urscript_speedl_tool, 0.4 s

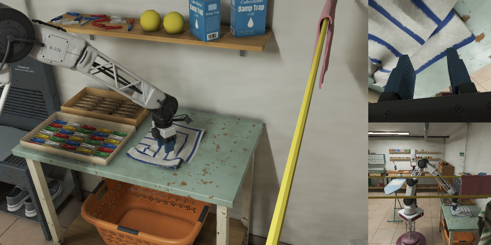R -111 891 1221, 1 100 0, 55 -1 -84, 44. Camera 1830, -2 54 84, 100 4 0

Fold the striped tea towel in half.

speedl(in_tool([0.060, 0.067, 0.012, 0.01, -0.03, 0.60]), a=5)
rq_move(136)
